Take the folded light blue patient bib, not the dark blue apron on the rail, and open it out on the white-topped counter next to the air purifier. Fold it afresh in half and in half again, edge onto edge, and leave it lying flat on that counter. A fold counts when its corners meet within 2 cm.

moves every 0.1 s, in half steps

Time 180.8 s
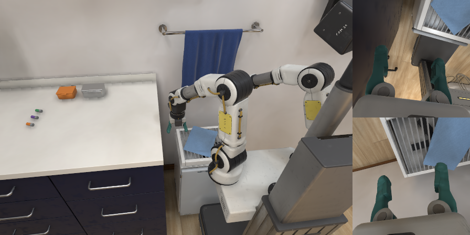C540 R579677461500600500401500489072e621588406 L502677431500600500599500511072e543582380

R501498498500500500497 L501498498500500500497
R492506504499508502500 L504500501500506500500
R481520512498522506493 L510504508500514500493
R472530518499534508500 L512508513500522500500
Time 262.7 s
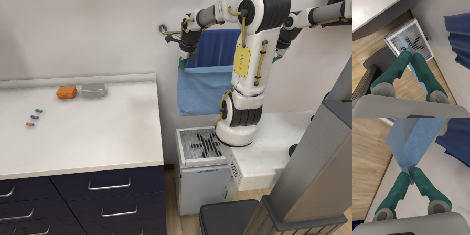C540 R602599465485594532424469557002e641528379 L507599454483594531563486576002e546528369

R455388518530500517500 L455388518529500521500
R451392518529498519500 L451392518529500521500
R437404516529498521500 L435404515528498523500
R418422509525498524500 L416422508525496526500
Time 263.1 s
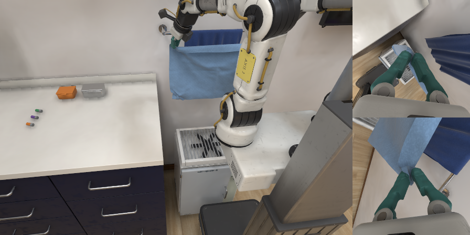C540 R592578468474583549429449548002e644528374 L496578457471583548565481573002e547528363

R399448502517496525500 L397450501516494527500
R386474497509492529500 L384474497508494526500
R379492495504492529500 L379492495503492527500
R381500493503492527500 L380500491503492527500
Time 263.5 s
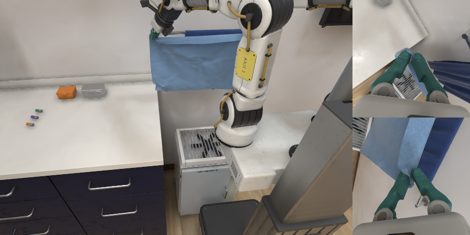C540 R570571468458573554438433541002e640528378 L474571457455573552566487574002e546528368

R381502489503492527500 L381502489503492529500
R381502487503492527500 L381502489503492529500
R381502487503492529500 L381502489503492527500
R381502489503492529500 L381500489503492527500
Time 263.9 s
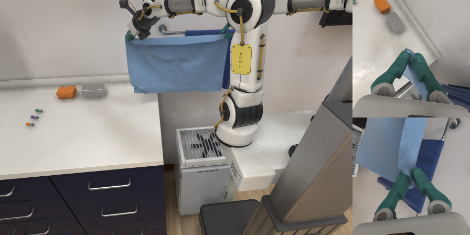C540 R546572467443563553449423537002e633528386 L450572456441563550563497577002e541529380

R381502489503492527500 L379500488503492527500
R383502488503492527500 L379500486503492529500
R383502488504492529500 L381502487504492529500
R386502487504492529500 L383502488505492527500
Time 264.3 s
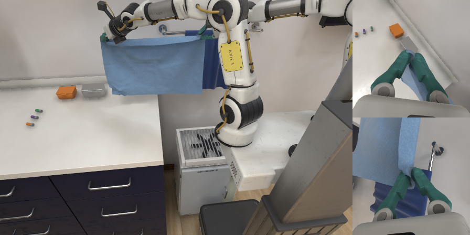C540 R522572465430551551462414534002e622531395 L426573454428550548559508580002e531533391

R386502487503492527500 L384500486503492527500
R386502487503492527500 L386500487503492527500
R385502488503492527500 L385500488503492527500
R388500487503492527500 L385500488503494527500
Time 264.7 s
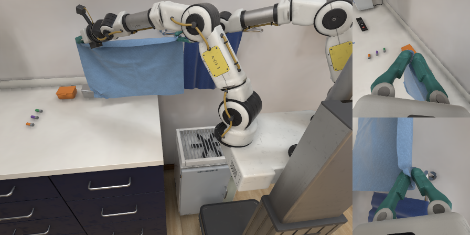C540 R498573463420537547476408531002e606538400 L402573452418537544553516583002e515542395

R387500489503492527500 L383500488503494527500
R390502486503492527500 L388500485506492525500
R409512482497492520500 L405508481505492523500
R431520473490490511500 L428518476501494520500
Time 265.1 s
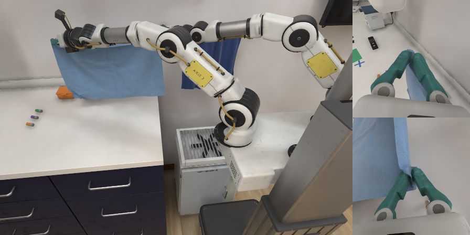C540 R475574461413524543489405530002e591552404 L379575449412522541546523586002e498559397

R467532467482488496500 L462530465499494515500
R496540458476488485500 L490540456497494508500
R513546452474488478500 L509544452494494500500
R516554444473488475500 L511552446490496492500
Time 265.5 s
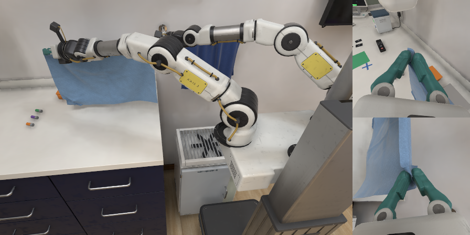C540 R470582453412536531479412542002e589556408 L375582442409519537541528587002e494561391

R513566439473488473500 L507564439485496482500
R510574431475490470500 L505576432482496472500
R511578428477492468500 L509576429482494466500
R514578424477492468500 L510576425481494464500e505508523
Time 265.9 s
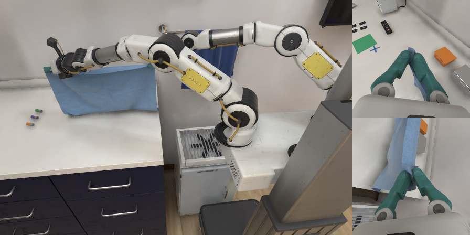C540 R471596440420557518460426554002e588557408 L376597429413538531544530585002e494559389

R516576425477492468500 L512572426481494465500
R516576425477492468500 L513572428481494465500
R514576424477492468500 L512574426479494465500
R513576424479492471500 L512574426479494465500
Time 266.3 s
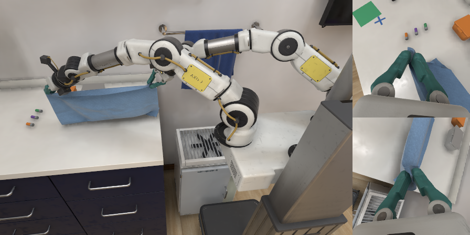C540 R474612426433574504443445561002e585560405 L378612415424561522548531582002e493562392

R514574426480492478500 L511574428483494471500
R513572428484494486500 L512572430487494478500
R514570431488496492500 L514572431489496483500
R512570430491496495500 L514570431490498486500
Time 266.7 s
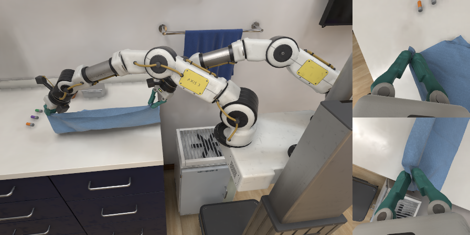C540 R475627412442581493435459564002e581564403 L379627401434574512550531581002e490567390

R512568430492496497500 L512570432490498486500
R510568431494498500500 L510570431492498487500
R510568431494498500500 L511568434492498487500
R512564438492498499500 L512562438493498489500
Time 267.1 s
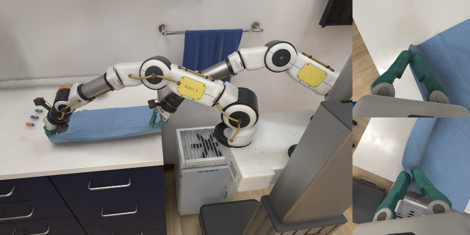C540 R477641398443581488434463565002e579567400 L381641387442581507552531579002e486573385

R509540458 L509540458494498494500
hold
hold
hold
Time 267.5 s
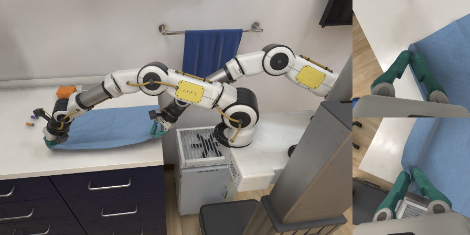C540 R478646393443581486433464565002e578568399 L382647382444583504553531579002e485576383

hold
R503498499 L503498499
hold
R505498498 L505498498
hold
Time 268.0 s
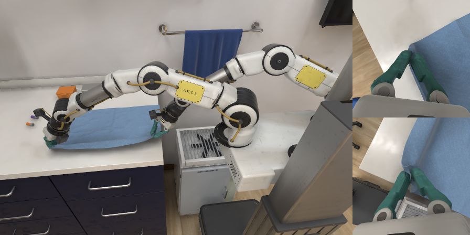C540 R478646393443581486433464565002e578568399 L382647382444583504553531579002e485576383

R504498499
hold
hold
R506520477498498499500 L504520476497500497500
R507538456496498499500 L507542456496498494500
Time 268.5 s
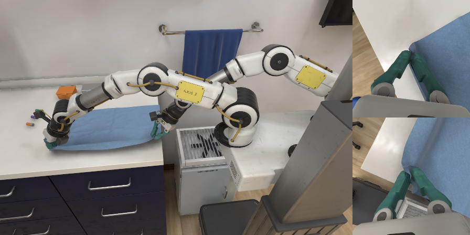C540 R478649390443581484432465565002e578569399 L382649379445584503553532579002e485577383

R509538452 L509546452496498494500
R506522466 L507532464
R506506483 L507514481498500499500
hold
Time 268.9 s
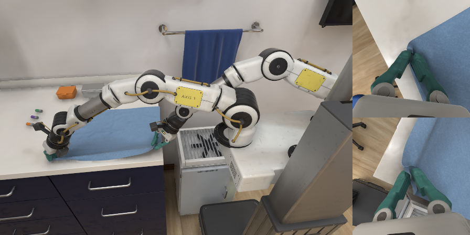C540 R479653384444581484432466565002e576571396 L383656373447585501553532579002e483581379

R504498501
hold
hold
R503498499
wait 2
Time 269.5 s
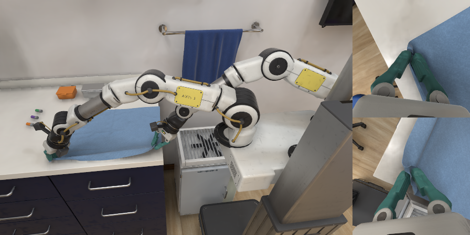C540 R479653384444581484432466565002e576571396 L383655373447585501553532579002e483581379

L502498501
hold
hold
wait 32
Le498504487
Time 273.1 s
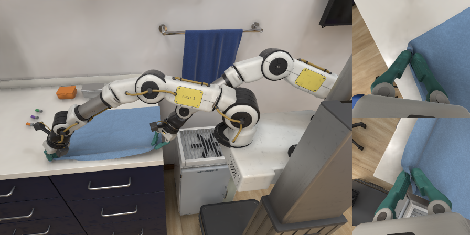C540 R479653385444581484432466565002e576571396 L383656373447585501553532579002e483581379

R503498499500500500506 L503496499500500500508
R505496498 L500494494
R505494498500500500511 L498494493500500500518
R507492498 L495494490
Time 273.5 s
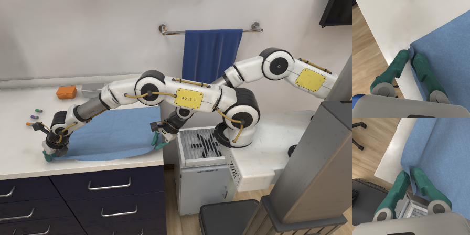C540 R479653384444581484432466565012e576570396 L382655372447585501553532579018e483581377

R505492498500500500504 L495492490499500502506
R505484498 L498482493
R502472501e504492506 L503468499500500500495e501488490
R490462509 L511458510
